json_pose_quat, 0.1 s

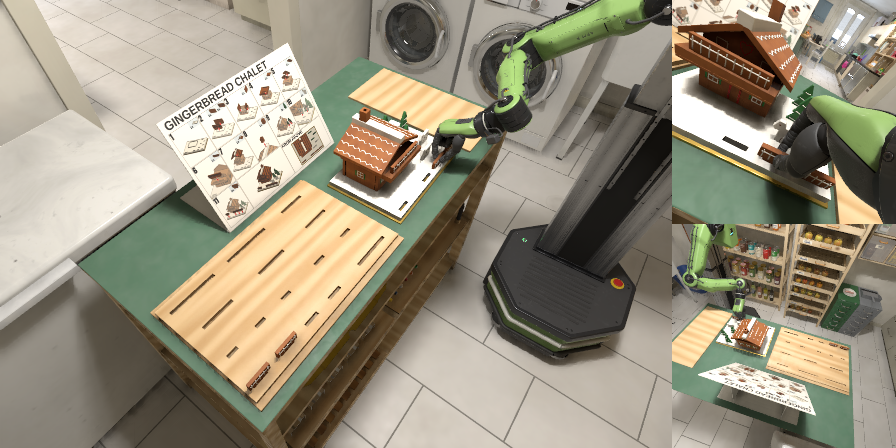R 366 -485 46, 16 -16 -97, -2 -99 16, 0, tips 16 37 124, 16 55 125, 7 45 63, -11 43 55. Base. Camera 1228 -215 836, -51 -36 -78, -57 82 -1
{"arm": {"position": [0.366, -0.485, 0.046], "rotation": [0.079, 0.994, -0.003, 0.081], "gripper": 0.000, "thumb": [0.016, 0.037, 0.124], "index": [0.016, 0.055, 0.125], "middle": [0.007, 0.045, 0.063], "ring": [-0.011, 0.043, 0.055]}, "base": [0.000, 0.000, 0.000]}

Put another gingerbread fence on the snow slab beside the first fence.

{"arm": {"position": [0.366, -0.485, 0.041], "thumb": [0.017, 0.046, 0.121], "index": [0.018, 0.046, 0.122]}}
